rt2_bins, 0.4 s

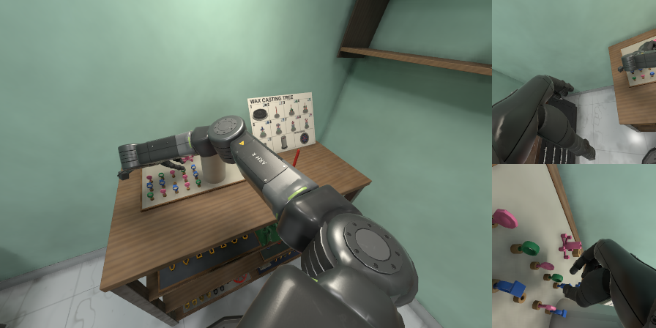R 634 -308 65, -25 -59 -77, 87 -48 8, 10, tips 15 29 124, 15 64 125, 6 43 74, -10 40 66, -21 39 60. L 367 50 510, 0 1 -100, -100 0 0, 96, tips 15 12 123, 21 -106 124, 4 -106 125, -13 -107 122, -28 -104 102. Head -49 37. Camera 97 -67 531, 48 -60 -64, -75 -66 6

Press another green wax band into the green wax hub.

0 128 129 110 128 128 126 228 128 128 128 128 128 128 128 128 128 128 128 128 128 128 128 128 128 128 128 128 128 0 128 128 128 128 128 128 128 128 128 128 128 128 128 128 128 128 128
